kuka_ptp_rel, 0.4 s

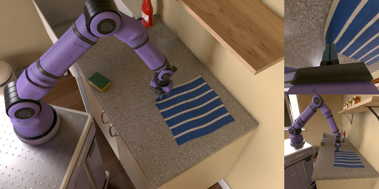R joints 57 43 -1 110 2 27 -47, 542 -555 50, 1 0 -100, -21 -98 0, 1. Camera -277 -677 1239, 55 15 -82, 24 -97 -1

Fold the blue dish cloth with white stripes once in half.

PTP_REL {A1 4.39, A2 3.33, A3 -1.86, A4 -9.74, A5 1.91, A6 6.29, A7 1.63}
GRIP(0.0)
